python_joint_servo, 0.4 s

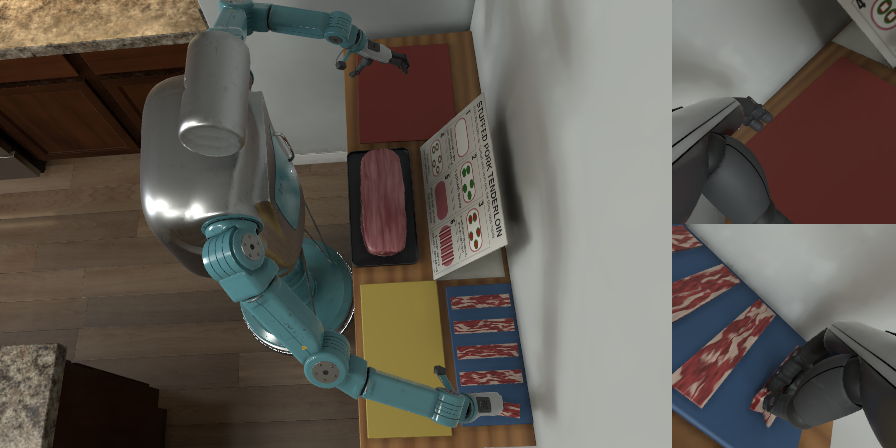R joints 34 41 -16 41 62 -40 -27, 523 -543 882, 0 0 -100, 100 -7 0, 0, tips 18 41 124, 22 55 124, 5 51 123. L joints -10 61 -2 112 47 -53 20, 405 412 983, 0 0 -100, -100 7 0, 96, tips 15 33 110, 21 -125 110, 4 -127 111. Torso joints 451. Base. Camera 288 -636 2367, -4 39 -92, 99 -11 -9
right.servo_j([0.594, 0.716, -0.276, 0.708, 1.076, -0.706, -0.479])
right.gripper.move(0.000)
right.move_thumb(0.018, 0.041, 0.124)
right.move_index(0.022, 0.055, 0.124)
right.move_middle(0.005, 0.051, 0.123)
left.servo_j([-0.168, 1.071, -0.026, 1.954, 0.812, -0.917, 0.347])
left.gripper.move(0.096)
left.move_thumb(0.015, 0.033, 0.110)
left.move_index(0.021, -0.125, 0.110)
left.move_middle(0.004, -0.127, 0.111)
torso.move(0.451)
base.move(0.000, 0.000, 0.000)

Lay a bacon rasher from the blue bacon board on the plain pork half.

right.servo_j([0.500, 0.814, -0.261, 0.957, 1.024, -0.802, -0.288])
right.move_thumb(0.018, 0.045, 0.122)
right.move_index(0.021, 0.048, 0.122)
right.move_middle(0.005, 0.050, 0.122)
left.move_index(0.022, -0.125, 0.111)
left.move_middle(0.004, -0.126, 0.111)
